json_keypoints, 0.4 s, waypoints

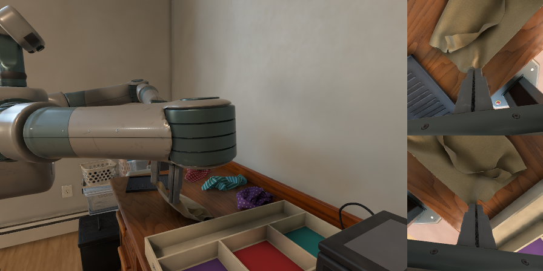R 438 -260 99, -8 0 -100, 55 -84 -4, 2. L 446 -73 99, -7 0 -100, -67 -74 5, 2. Base. Camera 158 -876 423, 52 84 -18, 85 -52 2
{"right": {"points": [447.5, -259.9, 218.7, 432.4, -250.6, 99.5, 444.5, -268.9, 98.6]}, "left": {"points": [454.2, -72.8, 218.9, 438.1, -80.7, 99.7, 453.1, -64.4, 98.7]}, "base": [0.0, 0.0, 0.000]}

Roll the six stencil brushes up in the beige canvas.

{"right": {"points": [452.8, -259.6, 237.4, 437.3, -249.8, 118.3, 450.0, -269.1, 117.3]}, "left": {"points": [460.4, -72.7, 238.3, 443.7, -81.5, 119.2, 460.0, -63.4, 118.0]}}
